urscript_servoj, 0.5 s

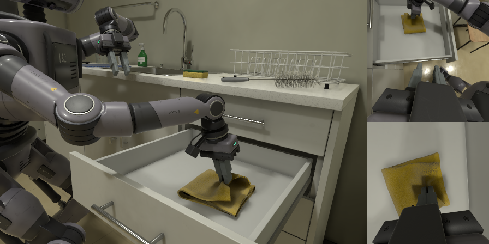R joints 62 30 -52 59 55 -78 -27, 631 -294 684, 30 6 -95, 70 -69 18, 4. L joints 113 21 -83 122 92 -66 47, 328 -47 943, 29 -50 -82, -86 -50 0, 28. Torso joints 202. Camera 432 -877 998, 13 96 -26, 99 -12 5
servoj([1.0775, 0.5185, -0.9063, 1.0251, 0.9549, -1.3545, -0.4796]) # right
rq_move(243) # right
servoj([1.9782, 0.3743, -1.4442, 2.1231, 1.6042, -1.1551, 0.8241]) # left
rq_move(178) # left
set_torso([0.202])

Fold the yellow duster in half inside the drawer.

servoj([1.0349, 0.5336, -0.9696, 1.1399, 0.7829, -1.2989, -0.3265]) # right
rq_move(240) # right
